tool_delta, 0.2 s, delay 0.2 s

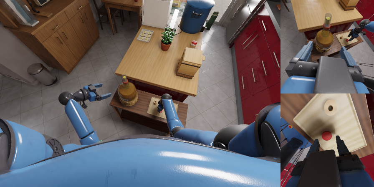R 199 964 355, 0 100 0, 69 0 72, 57. L -242 628 364, 60 57 55, 68 0 -74, 94. Camera 1752, 0 88 47, 100 0 0

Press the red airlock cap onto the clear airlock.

R499500512500500500500 L500500500
